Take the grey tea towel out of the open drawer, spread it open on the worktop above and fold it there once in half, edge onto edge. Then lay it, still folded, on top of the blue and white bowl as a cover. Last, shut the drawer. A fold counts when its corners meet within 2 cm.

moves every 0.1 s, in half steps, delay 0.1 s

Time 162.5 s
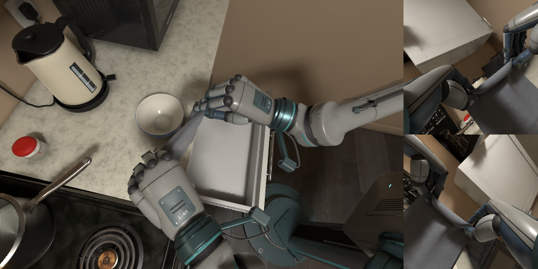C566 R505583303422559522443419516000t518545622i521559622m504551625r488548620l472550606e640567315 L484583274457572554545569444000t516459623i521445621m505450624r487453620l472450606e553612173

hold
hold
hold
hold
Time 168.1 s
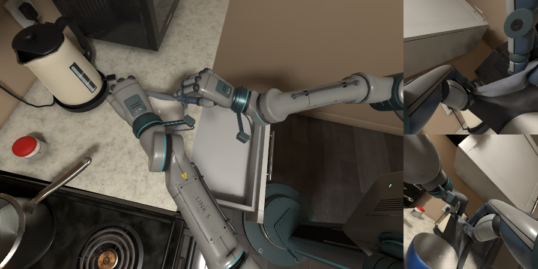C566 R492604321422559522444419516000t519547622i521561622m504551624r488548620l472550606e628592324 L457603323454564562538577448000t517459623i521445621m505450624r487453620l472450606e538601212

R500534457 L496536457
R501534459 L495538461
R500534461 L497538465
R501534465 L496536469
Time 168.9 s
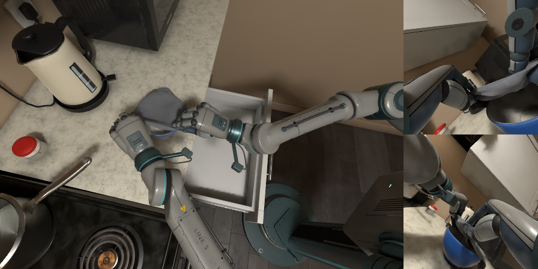C566 R491618308422559522444419516000t519547622i521561622m504551624r488548620l472550606e624598320 L456618310454564562538577448000t517459623i521445621m505450624r487453620l472450606e539608200

R502518482 L499520486
R503510486 L498512490
R503506492 L497508493
hold
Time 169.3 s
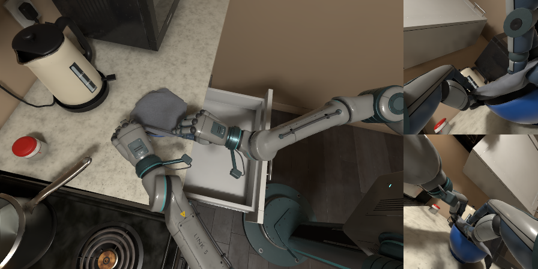C566 R491621306422559522444419516000t519547622i521561622m504551624r488548620l472550606e624599319 L456621308454564562538577448000t517459623i521445621m505450624r487453620l472450606e539610199

hold
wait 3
R503500492500498500500 L498502494
R502502488500496500500 L496502491
R501502487500494500500 L496504489
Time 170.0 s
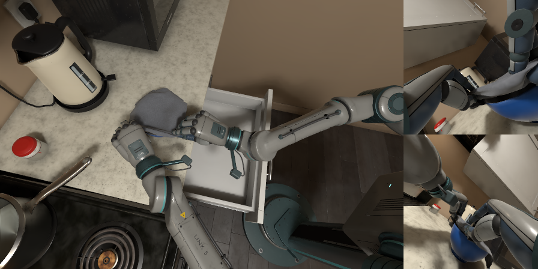C566 R491622306422559522443419515000t519547622i521561622m504551624r488548620l472550606e624600319 L456621307454564561538577448000t517459623i521445621m505450624r487453620l472450606e540610198

R502504484 L495504487
R502504484498494501500 L497506486e503476492
R502504482 L496502484e506476493
R501502487500496500500 L495500487e504486494
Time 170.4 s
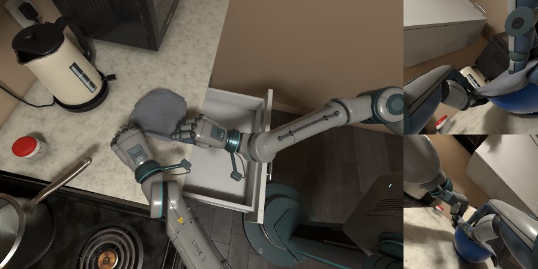C566 R490623303421559519443419514000t519547622i521561622m504551624r488548620l472550606e623600319 L456622305454564562538577448000t517459623i521445621m505450624r487453620l472450606e540606197

R501502487500496500500 L496504491
hold
hold
R505498496
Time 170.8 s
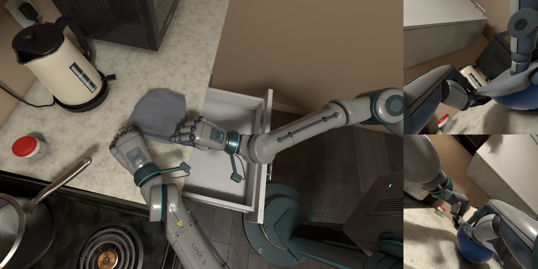C566 R490623302421559518442419513000t519547622i521561622m504551624r488548620l472550606e623601319 L455623304454564562538577448000t517459623i521445621m505450624r487453620l472450606e541606196

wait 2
L497502499
hold
Rt498511494i500493498m500495497r499504500l499503501 Lt500485493i500507498m500504497r500496500l500498501
R502498495t497496498i500501500m499510501r499511501l500508501 L497500499t499499497i500496501m499490501r500490501l498488502
R500496496t496481500i500509500m500516499r500518501l500519502 L496498501t498513499i500487501m499483499r500481500l499481502
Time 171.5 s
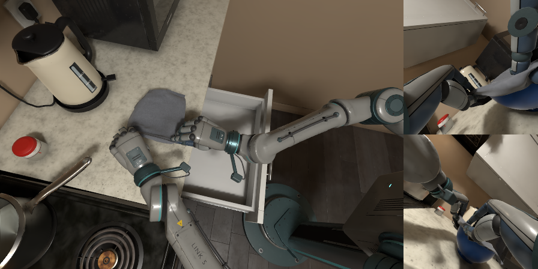C566 R490623302421559518442419513000t519546621i521562623m504552624r487553620l472553607e623601319 L455623304454564562538577448000t517459622i521445621m504448624r487448620l471446607e541605196

Rt496477501i500511501m500516500r500516500l501518501 L497498503t498517500i500485502m500482499r500482500l501482501
R498496501i500508500m501510499r501510499 L500498504t499516501i500488501r500490499l502489500
R496496501t499492500m500507499r500507499l501506500 L499496503t500507500i500494500m500494499r500493499l501494499
R496496500m500504499l500503500 L496496501t500502500i500498499
